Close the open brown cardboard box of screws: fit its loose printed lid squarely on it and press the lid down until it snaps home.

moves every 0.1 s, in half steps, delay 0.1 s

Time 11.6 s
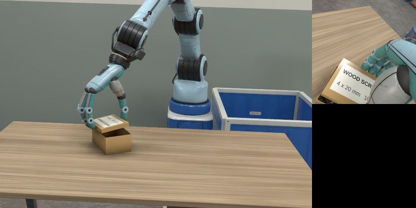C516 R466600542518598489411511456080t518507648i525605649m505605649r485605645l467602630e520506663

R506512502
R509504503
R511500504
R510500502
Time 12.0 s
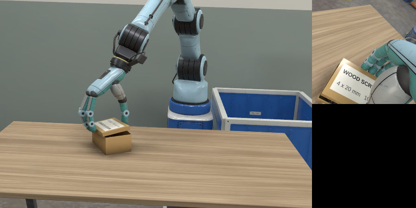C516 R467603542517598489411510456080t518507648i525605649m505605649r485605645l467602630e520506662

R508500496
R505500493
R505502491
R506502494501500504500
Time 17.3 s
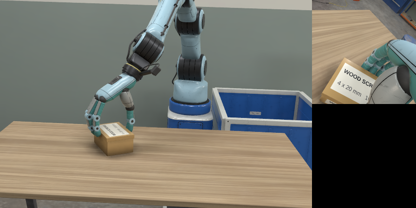C516 R470606540504599491410500456080t518507648i525604649m505605649r485605645l467600630e525509660

Rt500499500i500501500m500501500l500502500
Rt500498500i500503500m500503500r500503500
Rt500493500i500506500m500507500r500506500l500508499
Rt500492500i500507500m500508500r500508500l500512497
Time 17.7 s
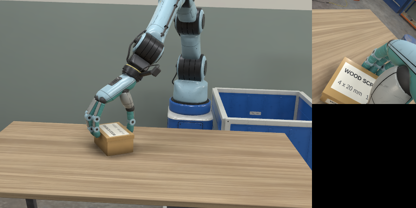C516 R470607540504599491410500456085t518505648i525607649m505607649r485608645l467603630e525509659

Rm500505500l500510497
Rl500505498
Rl500502499
R502498501i500501500m500501500l500502499
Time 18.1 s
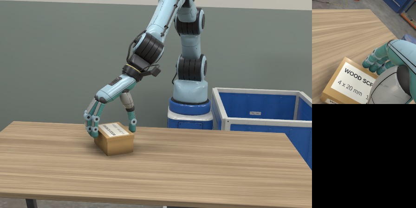C516 R470607540504599491410500456098t518497648i525613649m505614649r485615645l467614627e525509659

R500488500t500496500i500505500m500504500r500504500l500504498
R501472498t500495500i500506500m500506500r500506500l500505498
R501448498
R500430500497500501500r500502500
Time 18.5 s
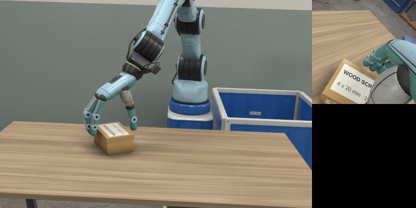C516 R470604540504599491410500456108t518493648i525619649m505618649r485619645l467619625e525508660

R501424504489500507500
R501430509479502512500
R505436515469502514500
R506436519465502515500
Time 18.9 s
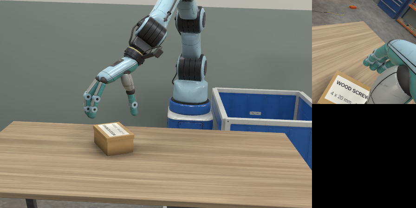C516 R470592541500599483410493457110t518492648i525620649m505620649r485620645l467618625e527504665

R508436524462502516500
R511438529462502516500
R515442535462502516500
R518446538462502516500
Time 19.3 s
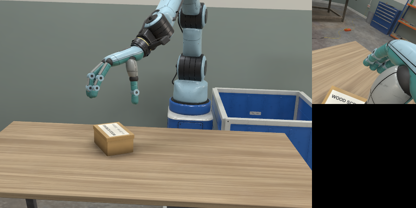C516 R471580544490592462411475462110t518492648i525619649m505620649r485620645l467618625e531498677

R521450542462502516500
R524454547462502516500
R523454553462502516500
R523456555462502516500
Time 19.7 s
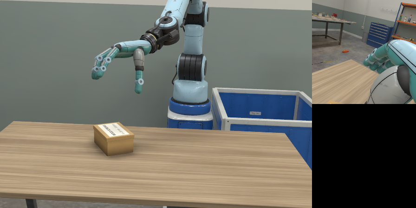C516 R474570550481580443414458470110t518492648i525619649m505620649r485620645l467618625e536499692

R522460552466502513500
R518468545473502511500
R513478530483502507500
hold
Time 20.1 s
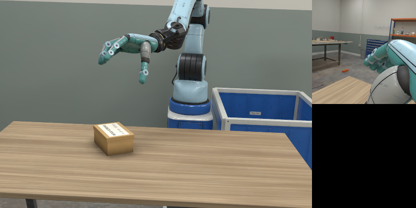C516 R478563559475565429418447481110t518492648i525619649m505620649r485620645l467618625e540504706

hold
hold
hold
hold
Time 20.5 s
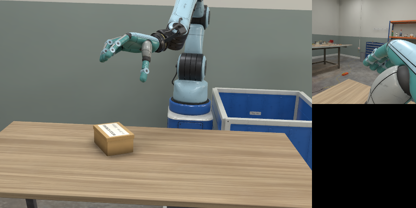C516 R478562559474564428418446482110t518492648i525619649m505620649r485620645l467618625e541505708

hold
hold
hold
hold
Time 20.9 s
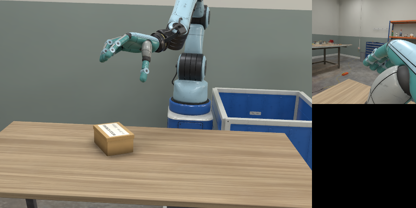C516 R478562559474564428418446482110t518492648i525619649m505620649r485620645l467618625e541505708

done
